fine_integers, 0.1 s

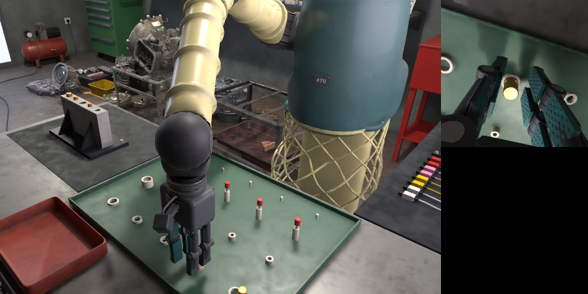R 951 37 43, 0 0 -100, -16 -99 0, 30. Camera 1323 344 522, -74 -48 -48, -55 84 0
95122,3721,4305,-31308,2596,20,3014

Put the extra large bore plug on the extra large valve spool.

95145,3707,4272,-31305,2598,15,1014
